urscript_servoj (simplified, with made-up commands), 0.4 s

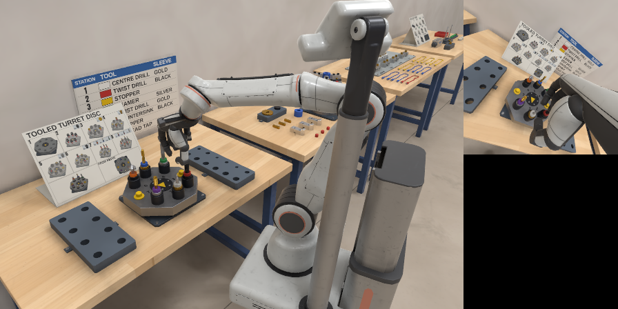R joints -5 -25 126 -40 58 26, 481 -12 259, -1 -1 -100, 90 -43 0, 22, tips 24 37 155, 24 97 156, 9 62 105, -14 57 94, -30 55 84. Torso joints 449. Base. Camera -131 803 855, 39 -78 -50, -89 -45 1
servoj([-0.0924, -0.4438, 2.1927, -0.6924, 1.0172, 0.4472])
rq_move(215)
set_thumb([0.024, 0.037, 0.155])
set_index([0.024, 0.097, 0.156])
set_middle([0.009, 0.062, 0.105])
set_ring([-0.014, 0.057, 0.094])
set_little([-0.030, 0.055, 0.084])
set_torso([0.449])
set_base([0.000, 0.000, 0.0000])

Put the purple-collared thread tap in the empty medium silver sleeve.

halt
